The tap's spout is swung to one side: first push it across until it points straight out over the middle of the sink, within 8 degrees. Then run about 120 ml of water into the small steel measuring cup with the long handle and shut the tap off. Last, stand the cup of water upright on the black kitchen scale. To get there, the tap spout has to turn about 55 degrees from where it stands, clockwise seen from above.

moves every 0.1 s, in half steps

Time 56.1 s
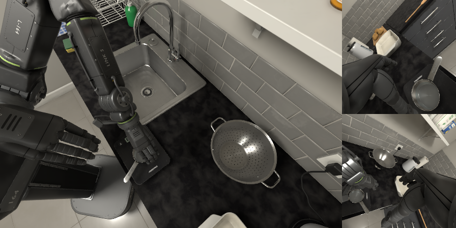C563 R452571274500600500599500486081t513490603i518589604m503589605r489590602l476588586e408523204 L473635287501600500443500582080t513518599i517404601m503402601r489402597l477407582e435540354

L495500497
hold
hold
hold
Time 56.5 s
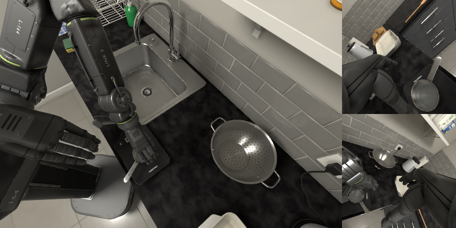C563 R452571274500600500599500486081t513490603i518589604m503589605r489590602l476588586e408523204 L473636287501600500443500582080t513518599i517404601m503402601r489402597l477407582e435540354

hold
hold
hold
hold
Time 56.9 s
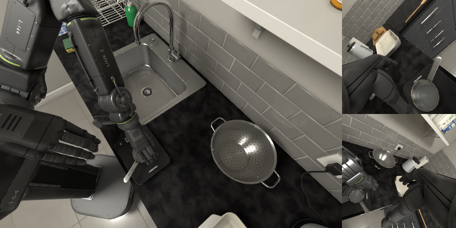C563 R452571274500600500599500486081t513490603i518589604m503589605r489590602l476588586e408523204 L473636287501600500443500582080t513518599i517404601m503402601r489402597l477407582e435540354

hold
hold
hold
hold
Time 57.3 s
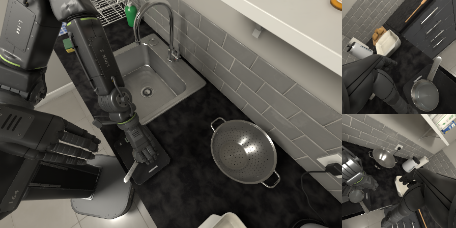C563 R452571274500600500599500486081t513490603i518589604m503589605r489590602l476588586e408523204 L473636287501600500443500582080t513518599i517404601m503402601r489402597l477407582e435540354

hold
hold
hold
hold
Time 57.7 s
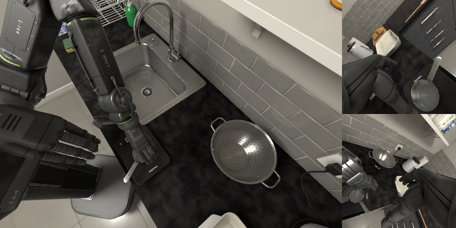C563 R452571274500600500599500486081t513490603i518589604m503589605r489590602l476588586e408523204 L473636287501600500443500582080t513518599i517404601m503402601r489402597l477407582e435540354

done
